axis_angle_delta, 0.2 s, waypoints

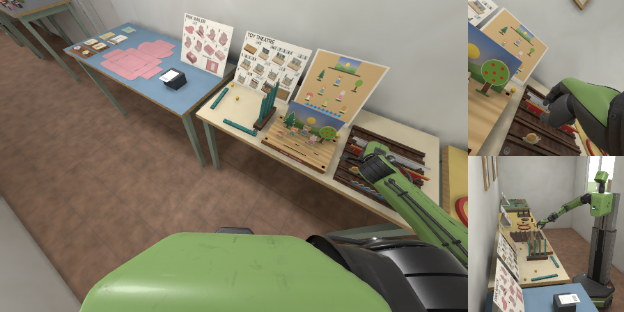R 454 -507 952, 24 -29 -93, 72 -59 37, 17, tips 16 43 123, 21 78 126, 4 73 125, -9 33 67. Base. Camera 117 2 1500, 51 2 -86, 3 -100 0

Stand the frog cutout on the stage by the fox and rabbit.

position: -0.4 -7.2 -3.8; rotation: -0.27 0.13 0.95 3.7; gripper: 1.7; thumb: -0.1 0.0 -0.1; index: 0.0 0.0 0.1; middle: 0.0 0.0 0.0; ring: 0.0 0.0 0.0
base: 0.0 0.0 -0.1
